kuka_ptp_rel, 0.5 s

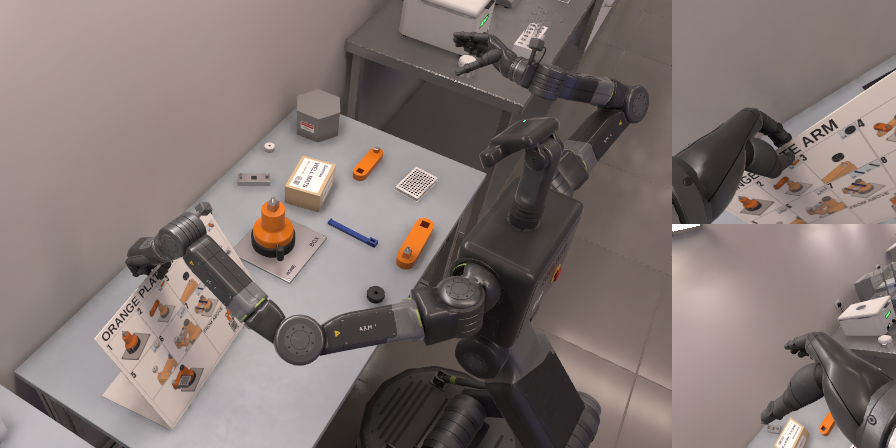R joints 38 107 24 140 -107 70 -43, 346 -286 561, 84 48 -26, 53 -82 21, 96, tips 15 -12 123, 21 106 124, 4 106 125, -13 107 122, -28 104 102. L joints 83 52 -49 60 60 -78 11, 622 488 257, 0 0 -100, -98 -18 0, 0, tips 16 -36 124, 25 -52 125, 8 -51 125, -10 -43 56, -22 -42 51. Torso joints 278. Base. Camera -180 1054 1423, 36 -59 -73, -81 -58 7

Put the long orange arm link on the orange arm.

L: GRIP(19.3)
L: SET_thumb({thumb_x -0.5, thumb_y 13.6, thumb_z 1.2})
L: SET_index({index_x 1.5, index_y -14.5, index_z 0.6})
L: SET_middle({middle_x 0.6, middle_y -14.6, middle_z 0.8})
L: SET_ring({ring_x 0.2, ring_y 0.9, ring_z 3.3})
